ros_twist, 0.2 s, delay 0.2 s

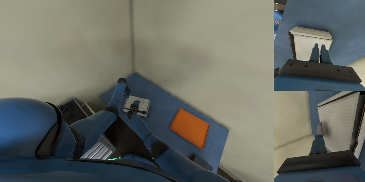R 598 167 150, 87 4 -50, -50 -3 -87, 0. L 640 294 139, 9 -11 -99, 99 6 8, 11. Base. Camera 104 25 934, 61 19 -77, 30 -95 0

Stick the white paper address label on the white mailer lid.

right_twist: {linear: {x: -0.039, y: 0.001, z: -0.076}, angular: {x: 0.00, y: 0.00, z: 0.00}}
right_gripper: {position: 0.000}
left_twist: {linear: {x: 0.035, y: -0.163, z: -0.036}, angular: {x: 0.15, y: 0.01, z: 0.00}}
left_gripper: {position: 0.006}
cmd_vel: {linear: {x: 0.000, y: 0.000}, angular: {z: 0.00}}
